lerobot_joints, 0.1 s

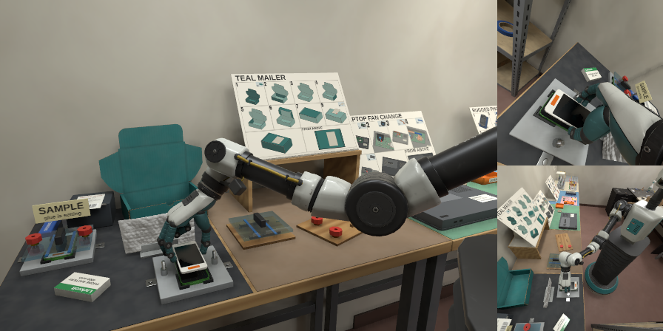R joints 50 -10 58 20 -79 -44, 652 -54 52, 2 2 -100, 63 78 3, 51, tips 15 13 124, 24 80 125, 7 79 125, -10 43 56, -22 42 51. Torso joints 372. Base. Camera 220 437 427, 47 -84 -27, -87 -48 -1
{"j1.pos": 50.4, "j2.pos": -9.9, "j3.pos": 57.7, "j4.pos": 19.9, "j5.pos": -78.9, "j6.pos": -44.3, "grip.pos": 53, "thumb_x.pos": 15.1, "thumb_y.pos": 13.4, "thumb_z.pos": 124.2, "index_x.pos": 24.2, "index_y.pos": 79.6, "index_z.pos": 124.9, "middle_x.pos": 6.7, "middle_y.pos": 79.5, "middle_z.pos": 125.2, "ring_x.pos": -10.0, "ring_y.pos": 43.2, "ring_z.pos": 55.7, "little_x.pos": -21.7, "little_y.pos": 41.5, "little_z.pos": 51.2, "t1.pos": 372.2, "forward.pos": 0.0, "left.pos": 0.0, "turn_left.pos": 0.0}

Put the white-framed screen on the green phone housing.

{"j1.pos": 50.0, "j2.pos": -9.8, "j3.pos": 57.3, "j4.pos": 20.0, "j5.pos": -78.3, "j6.pos": -44.6, "grip.pos": 38, "thumb_x.pos": 15.9, "thumb_y.pos": 21.9, "thumb_z.pos": 123.5, "index_x.pos": 23.8, "index_y.pos": 74.8, "index_z.pos": 124.5, "middle_x.pos": 6.5, "middle_y.pos": 74.8, "middle_z.pos": 124.4, "ring_x.pos": -10.2, "ring_y.pos": 43.5, "ring_z.pos": 55.4, "little_x.pos": -21.3, "little_y.pos": 41.5, "little_z.pos": 51.3, "t1.pos": 372.2, "forward.pos": 0.0, "left.pos": 0.0, "turn_left.pos": 0.0}
